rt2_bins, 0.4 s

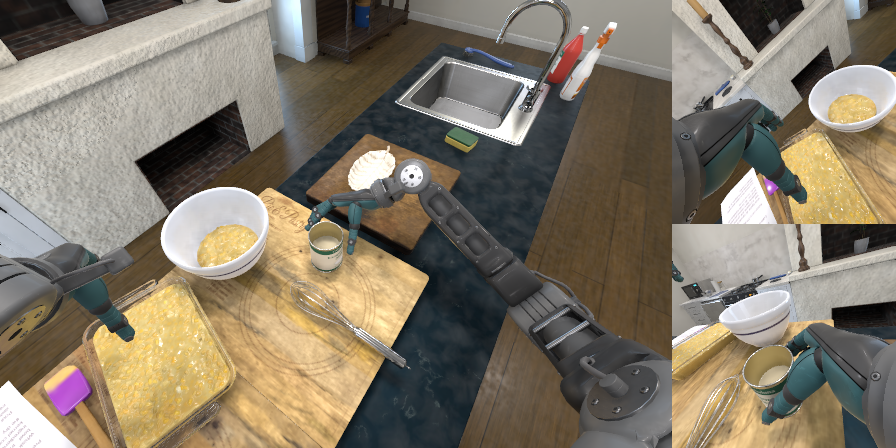R 513 -292 118, -18 72 -68, 97 24 0, 96, tips 15 -9 124, 21 103 125, 4 103 125, -12 104 122. L 538 71 290, 0 0 -100, -100 0 0, 96, tips 15 12 123, 21 -106 124, 4 -106 125, -13 -107 122. Base. Head -41 53. Camera 216 -49 670, 46 -40 -80, -66 -75 0

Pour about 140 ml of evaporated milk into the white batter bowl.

0 125 138 119 128 128 128 0 128 128 128 128 128 128 128 128 128 128 128 128 128 128 128 128 128 128 0 128 128 128 128 128 128 128 128 128 128 128 128 128 128 128 128 128
